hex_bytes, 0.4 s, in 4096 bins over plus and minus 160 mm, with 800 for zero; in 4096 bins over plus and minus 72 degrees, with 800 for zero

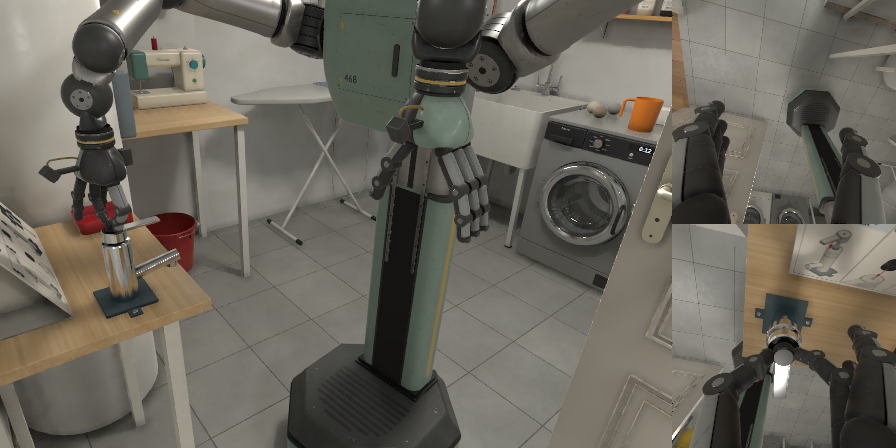R -403 399 781, 0 100 0, -80 0 59, 19, tips 0 -20 144, 23 78 145, 0 17 145, -23 78 145. L 126 241 556, 0 100 0, -73 0 69, 126, tips 0 76 145, 23 -74 147, 0 -74 147, -23 -74 147. Base. Camera 573, 2 44 90, 100 -5 0

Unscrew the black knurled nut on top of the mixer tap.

80080080080480664AF70800800800800800800800800800800800800800800800800800800000800800800800800800800800800800800800800800800
